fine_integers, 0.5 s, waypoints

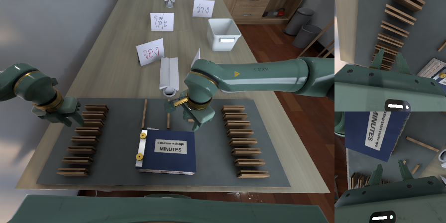R 391 -74 910, 1 1 -100, 83 55 1, 45. L 386 357 891, 1 1 -100, 16 -99 0, 36. Base. Head 2 56. Camera 144 2 1343, 56 2 -83, 3 -100 0
39106,-7436,91010,14801,27644,206,4489,38637,35732,89051,-31267,-2485,-170,3593,0,0,0,323,9798

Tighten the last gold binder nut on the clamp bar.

39509,-9754,91224,14796,27640,93,4489,38634,35743,89069,-31350,-2461,-111,3593,20,42,3,330,9797
